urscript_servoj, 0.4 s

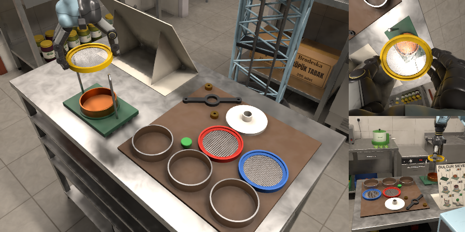R joints 5 60 -23 59 21 64 15, 906 -242 233, 1 -1 -100, 75 -66 1, 130, tips 0 -79 176, 30 68 178, 0 75 178, -30 70 179. Torso joints 667. Base. Camera 1411 392 718, -60 -40 -69, -55 84 -1
servoj([0.0939, 1.0523, -0.3958, 1.0227, 0.3750, 1.1214, 0.2568])
rq_move(37)
set_thumb([0.000, -0.079, 0.176])
set_index([0.030, 0.068, 0.178])
set_middle([0.000, 0.075, 0.178])
set_ring([-0.030, 0.070, 0.179])
set_torso([0.667])
set_base([0.000, 0.000, 0.0000])

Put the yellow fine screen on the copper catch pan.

servoj([0.1054, 1.1511, -0.3863, 1.0184, 0.4068, 1.0241, 0.2380])
rq_move(61)
set_thumb([0.000, -0.063, 0.178])
set_index([0.030, 0.056, 0.179])
set_middle([0.000, 0.064, 0.179])
set_ring([-0.030, 0.065, 0.179])
set_torso([0.668])
set_base([0.000, 0.000, -0.0002])
